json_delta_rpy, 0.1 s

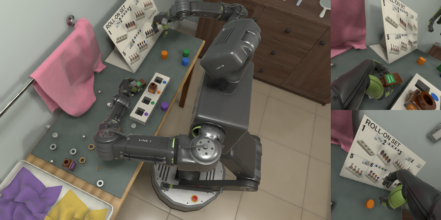R 351 -427 983, 0 1 -100, 91 -42 -1, 33, tips 15 23 124, 23 71 125, 6 71 125, -10 41 66, -21 39 60. L 405 -184 817, -44 -62 -64, -81 58 0, 32, tips 15 -23 124, 24 -69 125, 6 -69 125, -10 -40 60, -21 -40 54. Base. Camera 141 491 1836, 7 -49 -87, -97 -25 6

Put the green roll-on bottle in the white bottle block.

{"left": {"position": {"x": 0.5, "y": 0.7, "z": 2.0}, "grip": 0.18, "ring": {"ring_x": 0.1, "ring_y": -0.9, "ring_z": -1.5}, "little": {"little_x": -0.3, "little_y": -0.8, "little_z": -1.0}}}
